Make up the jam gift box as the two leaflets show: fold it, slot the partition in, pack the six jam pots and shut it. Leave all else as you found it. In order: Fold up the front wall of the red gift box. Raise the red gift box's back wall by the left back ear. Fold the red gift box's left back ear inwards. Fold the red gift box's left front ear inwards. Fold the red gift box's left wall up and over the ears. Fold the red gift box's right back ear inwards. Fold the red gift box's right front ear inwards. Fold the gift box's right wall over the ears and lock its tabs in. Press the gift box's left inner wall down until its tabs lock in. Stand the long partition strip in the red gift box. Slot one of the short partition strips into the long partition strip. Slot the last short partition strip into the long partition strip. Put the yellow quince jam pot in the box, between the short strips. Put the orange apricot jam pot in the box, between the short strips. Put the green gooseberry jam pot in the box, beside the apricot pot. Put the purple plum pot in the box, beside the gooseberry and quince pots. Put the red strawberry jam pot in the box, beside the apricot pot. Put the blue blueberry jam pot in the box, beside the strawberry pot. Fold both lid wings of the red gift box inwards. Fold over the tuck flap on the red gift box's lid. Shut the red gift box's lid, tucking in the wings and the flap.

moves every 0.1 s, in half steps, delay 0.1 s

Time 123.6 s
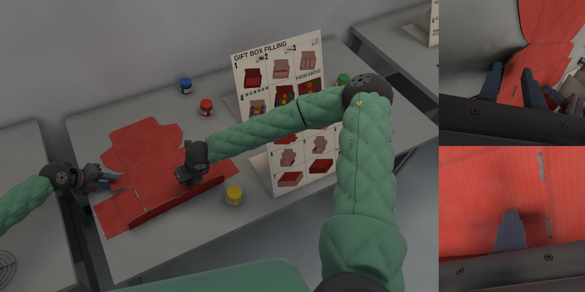C552 R480771411478597511584513552000e596647399 L417767410561571536560429537029e328699281

L523492515492508498500
L521492517486512497500
L517488516484514497500
L514488511484516497500
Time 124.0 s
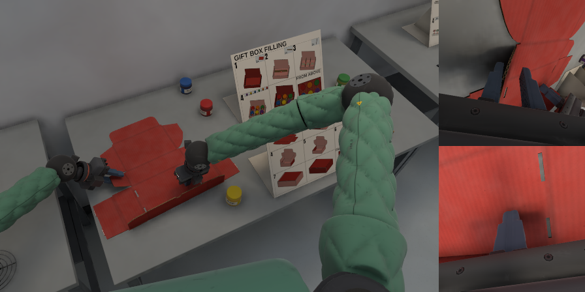C552 R480771411478597511584513552000e596647399 L421766414564572527562431538025e332699289

L511492508482516498500
L509498508482514500500
L509500506481512502500
L507500504481510504500
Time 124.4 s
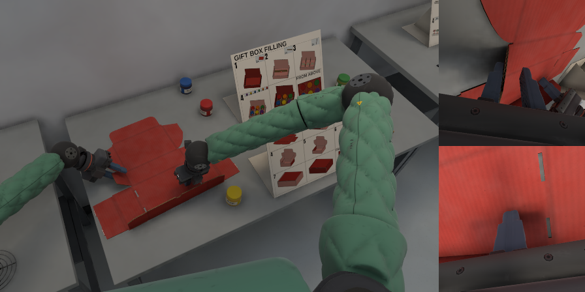C552 R480771411478597511584514552000e596647399 L423765416567574511565436540025e337698297

L505500503479510504500
L505500503481512504500e534488552
L506502501481512504500
L506504501480510506500
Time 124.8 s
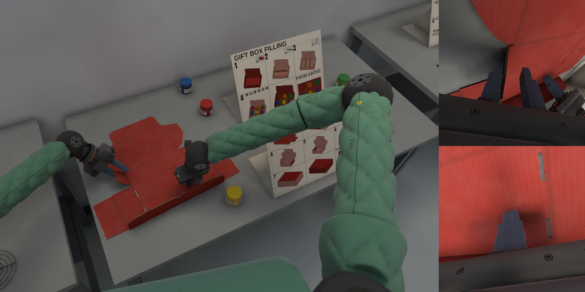C552 R480771411478597511584514552000e596647399 L424765416565576494570444543025e342695307

L506504501480510506500
L506502501480508506500
L506500501482506506500
L504500501485506505500
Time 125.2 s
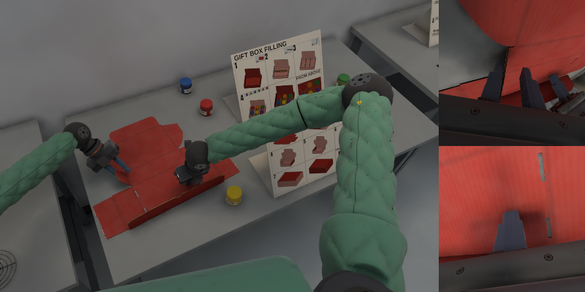C552 R480771411477597511584514552000e596647399 L425766417560577478576454546025e348693315

L504500501487506505500
L504500501489504504500
L502500500491502502500
L502500500495500503500
